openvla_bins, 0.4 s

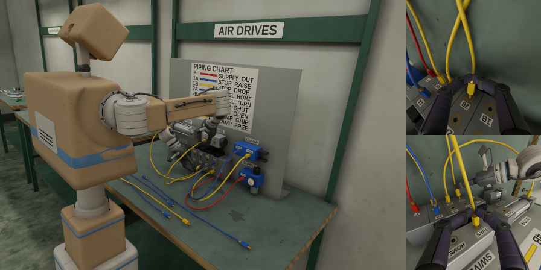R -8 32 1287, -34 59 73, -53 -76 37, 1, tips 0 -8 147, 0 10 148. L -54 188 1374, 58 81 13, -57 29 77, 0, tips 0 4 146, 0 -7 147. Base. Camera 631, 6 -95 -31

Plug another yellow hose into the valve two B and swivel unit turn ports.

126 124 131 128 128 128 0 128 128 128 128 128 128 127 113 122 128 128 128 0 128 124 125 128 134 123 128 128 128
